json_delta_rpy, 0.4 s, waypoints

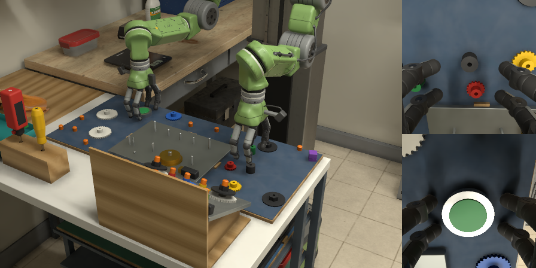R 443 -192 27, 0 0 -100, -99 -12 0, 67, tips 18 -41 147, 18 41 147, -18 41 147, -18 -41 147. L 502 263 80, 0 -1 -100, 99 11 0, 62, tips 18 39 146, 18 -39 146, -18 -39 146, -18 39 146. Base. Camera 1470 883 793, -67 -54 -50, -63 78 -1

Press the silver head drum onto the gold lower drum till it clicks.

{"right": {"position": {"x": 0.4, "y": 0.0, "z": 1.1}, "rotation": {"roll": 0.1, "pitch": -0.1, "yaw": 0.0}, "grip": 0.50, "thumb": {"thumb_x": 0.0, "thumb_y": 3.0, "thumb_z": 0.0}, "index": {"index_x": 0.0, "index_y": -3.1, "index_z": 0.0}, "middle": {"middle_x": 0.0, "middle_y": -3.1, "middle_z": 0.0}, "ring": {"ring_x": 0.0, "ring_y": 3.0, "ring_z": 0.0}}, "left": {"position": {"x": 0.4, "y": -0.4, "z": 0.0}, "rotation": {"roll": 0.1, "pitch": 0.0, "yaw": 0.0}, "grip": 0.50, "thumb": {"thumb_x": 0.0, "thumb_y": 0.2, "thumb_z": 0.0}, "index": {"index_x": 0.0, "index_y": -1.0, "index_z": 0.0}, "middle": {"middle_x": 0.0, "middle_y": -1.0, "middle_z": 0.0}, "ring": {"ring_x": 0.0, "ring_y": 0.3, "ring_z": 0.0}}}
